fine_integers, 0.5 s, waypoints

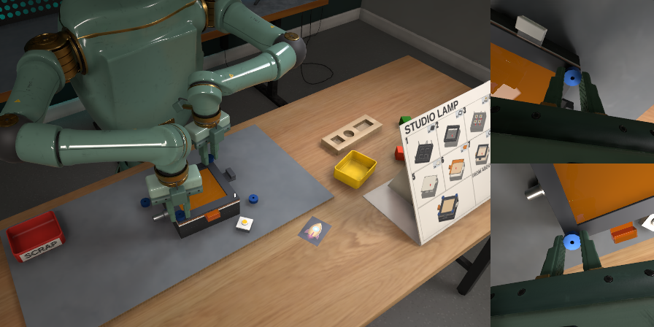R 534 -190 89, 0 0 -100, 34 94 0, 22. L 423 -23 88, 0 -1 -100, -8 100 -1, 22. Base. Camera 1107 -466 828, -56 46 -69, 64 77 -1
53429,-18973,8933,5348,30946,-4,2223,42304,-2343,8841,1311,-31339,118,2216,0,0,0

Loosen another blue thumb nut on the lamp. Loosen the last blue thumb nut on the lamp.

53392,-18939,8915,-13172,28586,-73,16,42326,-2393,8945,18835,-25020,5,14,-20,10,-10
